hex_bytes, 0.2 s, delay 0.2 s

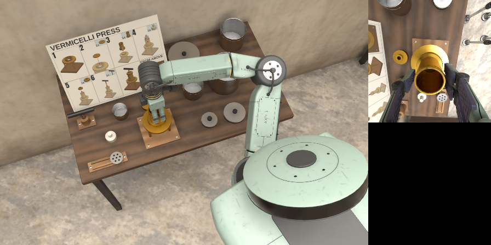R -103 1246 582, 0 100 0, 37 0 -93, 57. Base. Camera 1419, 0 92 40, 100 0 0

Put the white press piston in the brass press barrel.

8057F47407FD7FA74C806800800800
